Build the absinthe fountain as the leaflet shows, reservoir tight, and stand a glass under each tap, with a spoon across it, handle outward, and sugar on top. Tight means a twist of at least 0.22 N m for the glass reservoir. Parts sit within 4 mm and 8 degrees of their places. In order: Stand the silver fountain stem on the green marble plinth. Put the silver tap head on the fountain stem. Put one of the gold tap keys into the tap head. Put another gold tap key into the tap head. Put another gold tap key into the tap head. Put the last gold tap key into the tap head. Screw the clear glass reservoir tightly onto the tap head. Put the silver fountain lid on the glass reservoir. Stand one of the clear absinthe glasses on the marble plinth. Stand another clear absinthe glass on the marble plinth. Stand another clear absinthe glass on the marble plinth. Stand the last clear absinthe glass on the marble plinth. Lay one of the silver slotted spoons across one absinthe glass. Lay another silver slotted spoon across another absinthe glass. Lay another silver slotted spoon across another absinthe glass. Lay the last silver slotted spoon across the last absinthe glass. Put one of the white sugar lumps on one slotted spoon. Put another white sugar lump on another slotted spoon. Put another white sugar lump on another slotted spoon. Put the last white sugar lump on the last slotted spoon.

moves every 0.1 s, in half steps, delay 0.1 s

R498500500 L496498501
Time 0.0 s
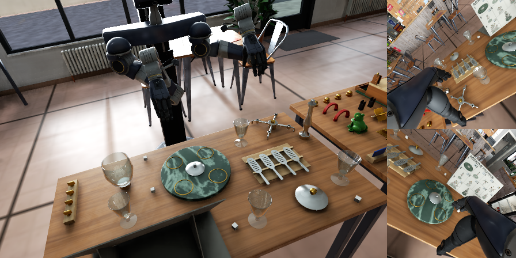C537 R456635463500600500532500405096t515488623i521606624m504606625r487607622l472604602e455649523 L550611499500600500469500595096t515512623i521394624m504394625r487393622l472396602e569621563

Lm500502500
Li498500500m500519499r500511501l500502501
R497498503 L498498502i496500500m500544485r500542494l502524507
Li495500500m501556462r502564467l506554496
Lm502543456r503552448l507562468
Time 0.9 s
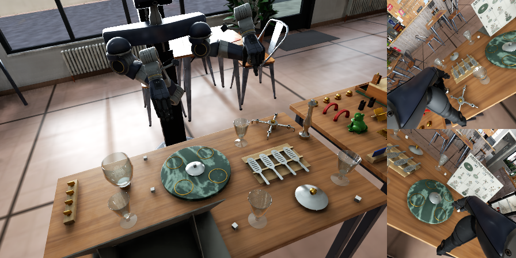C537 R456635463500600500532500405096t515488623i521606624m504606625r487607622l472604602e455649523 L551611499500600500469500595072t515512623i516395624m506456579r490460568l478461564e569621563

L503500497t500491501i500509501l501500497
L513504493t500488501i500511501e501498512
L530506485t500485501i500515501e502490528
L548508477t499487500i499514500e504482540
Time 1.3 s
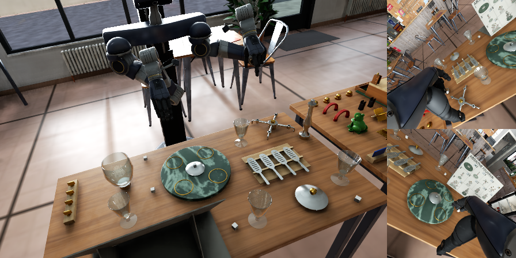C537 R456635463500600500532500405096t515488623i521606624m504606625r487607622l472604602e455649523 L552612498500600500469500595060t515505624i516403625m506456574r490460566l479461560e569621564

L562512473t499487500i499513500e503476542
L569514469t500486500i500512500e503478532
L571514468t500497500i500502500
L571516468t501488499i501511499m500500498r500499498l500500498
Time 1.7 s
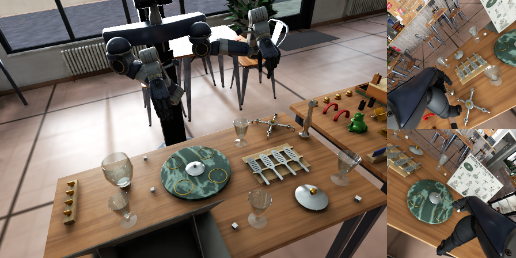C537 R456635463500600500532500405096t515488623i521606624m504606625r487607622l472604602e455649523 L567615491499600501469499595033t515487624i515421625m506456574r490460566l479461560e570616572

L570516465t500499500i500504500m500501500r500499500l500500499
L572516464t500497500i500504500m500500501e500498482
L572514464t500497500i500504500m500500501r500500501
L572512464t502482497i502518496m500500498r500500498l501500499
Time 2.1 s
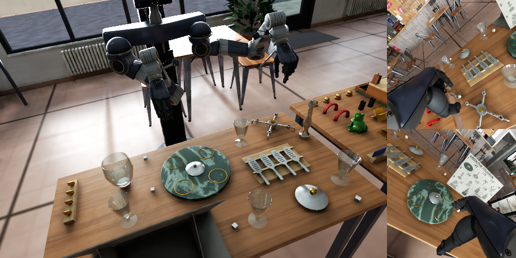C537 R456635463500600500532500405096t515488623i521606624m504606625r487607622l472604602e455649523 L583619483499600501469499595027t515483624i515426625m506457574r490459566l478461559e570616569

L572512462t500498500i500499500m500499500r500501500l500500501
L572514462m500500501
L568514465m500500501r500500501l500500501
L565512468i499496501
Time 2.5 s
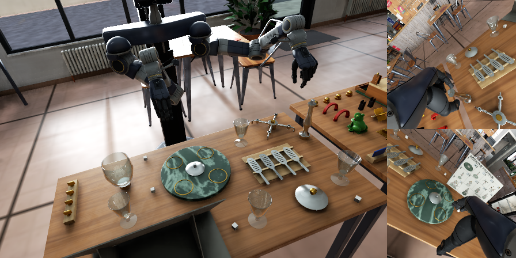C537 R456635463500600500532500405096t515488623i521606624m504606625r487607622l472604602e455649524 L600622475499600501469499595022t515478624i516427625m506456574r490460566l478461560e570613561

L552508475
L533506483t500501500
L516502490
hold
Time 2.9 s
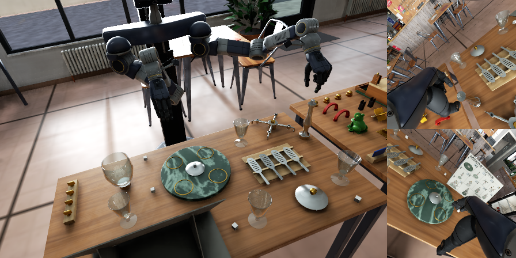C537 R456635463500600500532500405096t515488623i521606624m504606625r487607622l472604602e455649524 L610625470499600500469499595025t515480624i515425626m506457574r490460566l479461560e570610554

hold
L497496503500500498500
hold
L498498500
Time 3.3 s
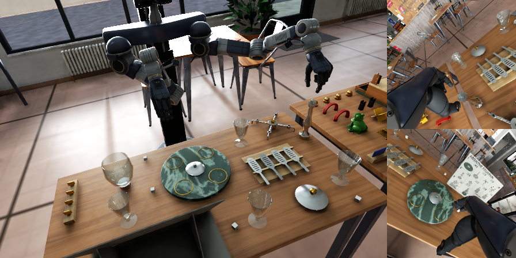C537 R456635463500600500532500405096t515488623i521606624m504606625r487607622l472604602e455649524 L610625470500600500469500595025t515481624i515425626m506457574r490460566l479461560e570610553

hold
L498500500t500495500i500506499
L500508500500502500500t501494500i501507499l500500499
L503520497498504500500t501482497i502519496m500500497r500500498l500500498
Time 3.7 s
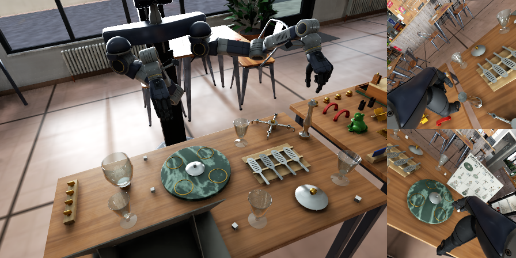C537 R456635463500600500532500405096t515488623i521606624m504606625r487607622l472604602e455649524 L611625469500600500469500595022t515479624i515428625m506457574r490460566l479461560e570610553

L507538492498508500500t500497500i500503500m500499500r500500501l501500500
L510552492500510500500t501486496i501513496m500500499r500500498l501500499
L507550496500508500500t500507502i499492502m500500502r500500501l500500501
L502540500
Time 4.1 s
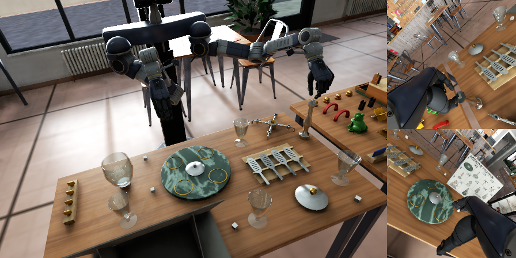C537 R456635463500600500532500405096t515488623i521606624m504606625r487607622l472604602e455649524 L613634468499600500474500597004t516467622i516440623m506456573r490460565l479461559e569614552

L498526502t499510502l500500501
L497514503
L496506501
hold
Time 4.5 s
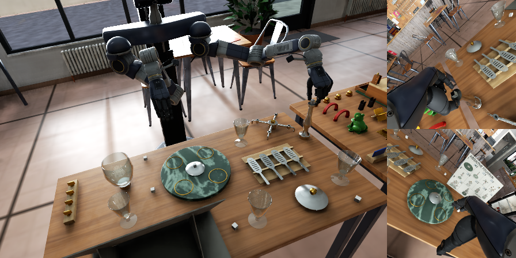C537 R456635463500600500532500405096t515488623i521606624m504606625r487607622l472604602e455649524 L613640468500600500475500597017t515475624i515431625m506457574r490460566l479461560e568618552

hold
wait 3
L497496503
L495494503
hold
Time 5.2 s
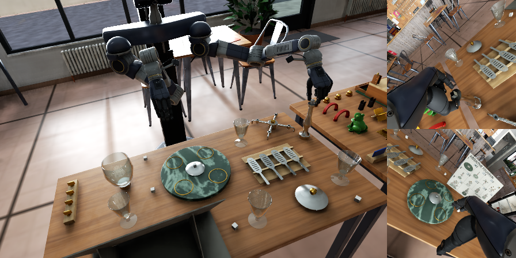C537 R456635463500600500532500405096t515488623i521606624m504606625r487607622l472604602e455649524 L613640468500600500475500597017t515476624i515431625m506457574r490460566l479461560e568618552

hold
L498498502t500499500i500501500
L499498504t500495500i500505500
L501500506
Lt500495500i500505500
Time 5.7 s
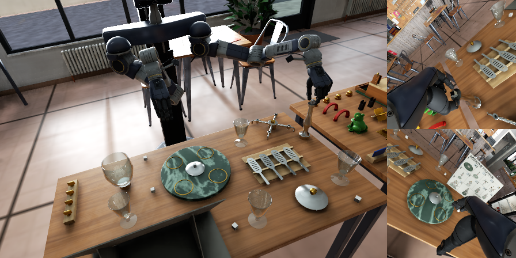C537 R456635463500600500532500405096t515488623i521606624m504606625r487607622l472604602e455649524 L613640468500600500475500597014t515473624i516433626m506457574r490460566l479461560e568618553

L498498502t500496500i500505500
Lt500496500i500505500
Lt500496500i500505500
Lt500496500i501505500
